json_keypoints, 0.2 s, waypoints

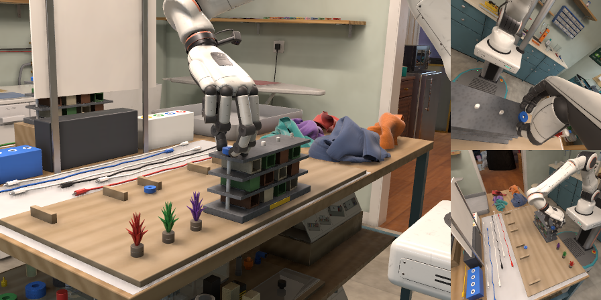R 519 174 1011, 0 0 -100, -95 30 0, 34, tips 21 39 176, 34 94 178, 9 94 178, -14 58 89, -31 56 81. Base. Camera -74 975 1233, 59 -78 -23, -79 -61 3
{"arm": {"points": [518.1, 173.7, 1131.1, 544.3, 165.9, 1011.2, 492.8, 182.0, 1011.0], "thumb": [20.5, 38.6, 176.1], "index": [33.6, 93.6, 178.3], "middle": [9.2, 94.0, 177.9], "ring": [-14.2, 57.6, 89.3], "little": [-30.9, 56.0, 81.0]}, "base": [0.0, 0.0, 0.000]}

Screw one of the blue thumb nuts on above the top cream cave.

{"arm": {"points": [518.3, 173.7, 1130.1, 545.5, 172.4, 1010.1, 491.6, 175.6, 1010.0], "thumb": [20.7, 38.4, 176.2], "index": [33.3, 93.4, 178.4], "middle": [9.4, 94.1, 178.1], "ring": [-14.2, 57.9, 92.4], "little": [-30.7, 56.8, 83.0]}, "base": [0.0, 0.1, 0.000]}
